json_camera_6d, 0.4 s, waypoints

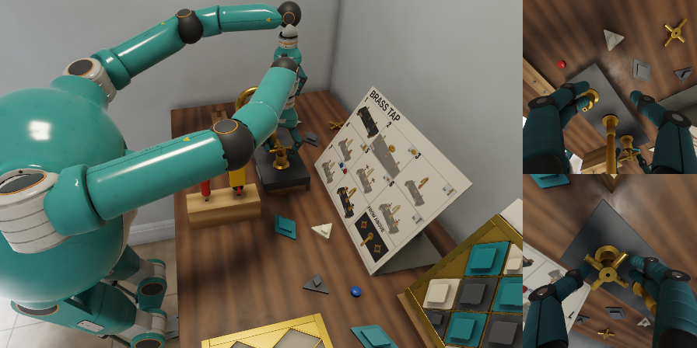R 55 -71 958, 0 75 66, -84 -36 41, 55, tips 0 -37 145, 12 35 146, -12 35 146. L 85 -285 1115, 2 76 65, 92 24 -31, 57, tips 0 38 145, 12 -37 146, -12 -36 146. Base. Camera 692, -2 -76 -65
{"right": {"position": [0.055, -0.071, 0.958], "rotation": [-0.546, 0.554, -0.628, -0.838, -0.363, 0.408], "gripper": 0.055, "thumb": [0.000, -0.037, 0.145], "index": [0.012, 0.035, 0.146], "middle": [-0.012, 0.035, 0.146]}, "left": {"position": [0.085, -0.285, 1.115], "rotation": [0.390, -0.607, 0.692, 0.921, 0.241, -0.308], "gripper": 0.057, "thumb": [0.000, 0.038, 0.145], "index": [0.012, -0.037, 0.146], "middle": [-0.012, -0.036, 0.146]}, "base": [0.000, 0.000, 0.000]}

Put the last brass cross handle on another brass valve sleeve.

{"right": {"position": [0.055, -0.107, 0.926], "rotation": [-0.546, 0.555, -0.628, -0.838, -0.363, 0.407], "gripper": 0.057, "thumb": [0.000, -0.037, 0.145], "index": [0.012, 0.037, 0.146], "middle": [-0.012, 0.037, 0.146]}, "left": {"position": [0.085, -0.285, 1.115], "rotation": [0.390, -0.607, 0.692, 0.920, 0.241, -0.308], "gripper": 0.058, "thumb": [0.000, 0.038, 0.145], "index": [0.012, -0.037, 0.146], "middle": [-0.012, -0.037, 0.146]}, "base": [0.000, 0.000, 0.000]}
